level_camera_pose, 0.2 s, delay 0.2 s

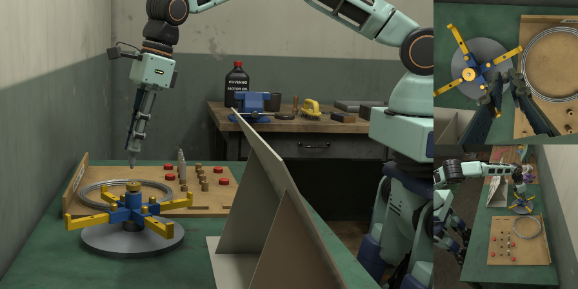R -164 222 1042, -23 97 -10, -41 0 91, 13. Base. Camera 1249, 1 21 98, 100 -4 0
R459556511477597490459500591013 B500500500

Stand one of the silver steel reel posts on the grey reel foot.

R451555496477597490459500591007
